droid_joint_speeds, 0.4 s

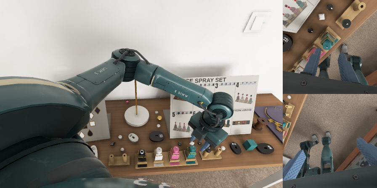R joints -21 137 35 115 -49 77 -137, 373 -242 413, 0 0 -100, 0 -100 0, 110. L joints 79 25 -98 98 -101 79 -121, 429 68 138, -1 1 -100, -26 -97 -1, 37. Torso joints 448. Base. Head 42 42. Camera 91 56 623, 55 50 -67, 67 -74 0

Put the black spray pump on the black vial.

[0.00, 0.00, 0.00, 0.00, 0.00, 0.00, 0.00, 0.00, -0.10, -0.46, 0.01, -0.78, 0.02, -0.09, -0.30, 0.66, 0.000, 0.000, 0.000, 0.000, 0.00, 0.00]
